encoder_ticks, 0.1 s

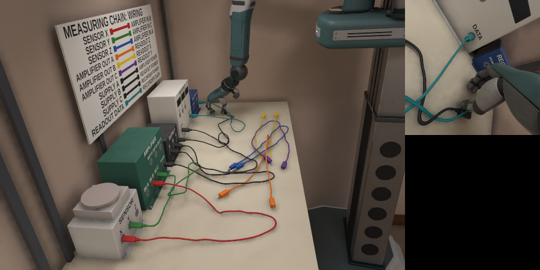R joints 16 81 94 -35 -28, 573 -147 18, 4 -31 -95, 99 12 0, 27, tips 15 26 124, 24 68 125, 6 68 126. Torso joints 849. Base. Camera 177 1160 567, 31 -84 -44, -95 -30 -9
2226,2965,3120,1645,1725,27,15,26,124,24,68,125,6,68,126,849,0,0,2048

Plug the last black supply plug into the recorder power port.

2225,2966,3121,1644,1726,27,15,26,124,23,68,125,6,68,126,849,0,0,2048
